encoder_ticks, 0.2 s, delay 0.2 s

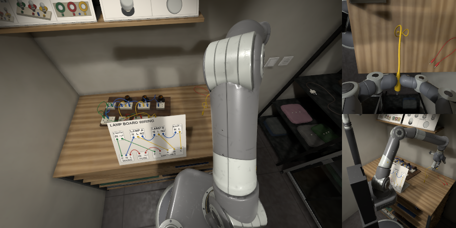R joints -37 35 -53 89 6 87 -66, 632 25 337, -2 6 -100, 94 33 0, 3, tips 0 -15 158, 30 129 153, 0 11 160, -30 129 153. Torso joints 837. Base. Head 16 55. Camera 10 176 876, 55 16 -82, 27 -96 0
1621,2443,1446,3056,2120,3040,1301,3,0,-15,158,30,129,153,0,11,160,-30,129,153,837,0,0,2048,2228,2675

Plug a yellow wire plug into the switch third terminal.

1605,2413,1434,2983,2064,3183,1323,0,0,-9,154,30,129,153,0,0,154,-30,128,154,837,0,0,2048,2227,2675
